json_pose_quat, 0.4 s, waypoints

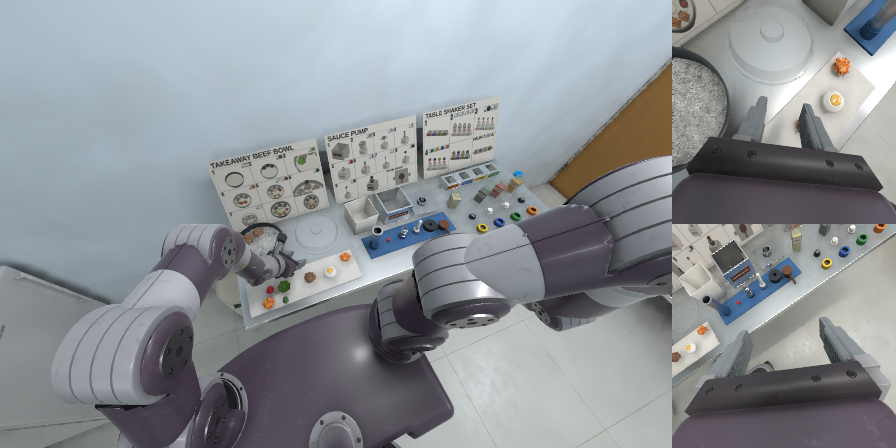R 102 -492 301, 58 -32 -75, -48 -88 1, 94. L 420 -49 95, 36 -53 -77, -83 -56 -1, 46. Base. Camera 6 -29 885, 52 -21 -83, -38 -92 0
{"right": {"position": [0.102, -0.492, 0.301], "rotation": [0.090, 0.906, -0.228, 0.345], "gripper": 0.094}, "left": {"position": [0.420, -0.049, 0.095], "rotation": [0.157, 0.828, -0.444, 0.304], "gripper": 0.046}, "base": [0.000, 0.000, 0.000]}

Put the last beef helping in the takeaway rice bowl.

{"left": {"position": [0.373, -0.073, 0.067], "rotation": [0.178, 0.801, -0.490, 0.294]}}
